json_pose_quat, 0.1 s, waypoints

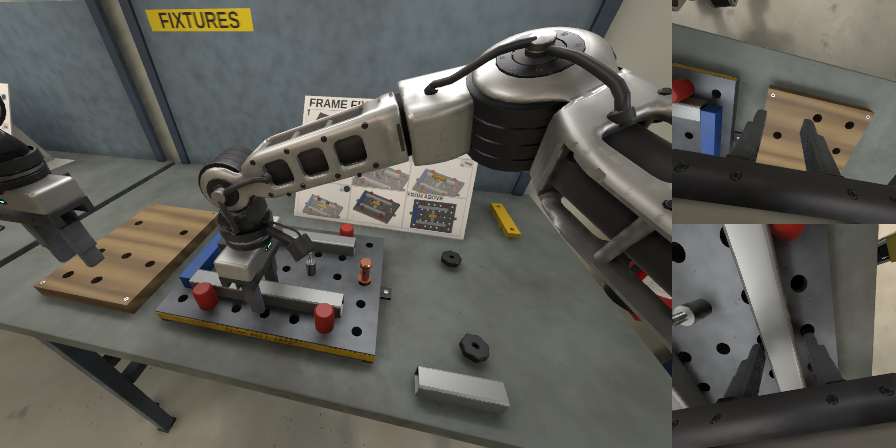R 406 83 46, 0 0 -100, -95 30 0, 46. L 432 341 132, 0 0 -100, 29 96 0, 40. Base. Head -6 37. Camera 126 -9 393, 79 -8 -61, -10 -100 0
{"right": {"position": [0.406, 0.083, 0.046], "rotation": [0.001, -0.592, 0.806, 0.001], "gripper": 0.046}, "left": {"position": [0.432, 0.341, 0.132], "rotation": [0.000, -0.146, -0.989, -0.001], "gripper": 0.040}, "base": [0.000, 0.000, 0.000], "head": [-0.100, 0.650]}

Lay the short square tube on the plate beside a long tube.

{"right": {"position": [0.406, 0.083, 0.050], "rotation": [0.000, -0.595, 0.804, -0.003]}, "left": {"position": [0.430, 0.337, 0.132], "rotation": [-0.002, -0.150, -0.989, -0.001]}}
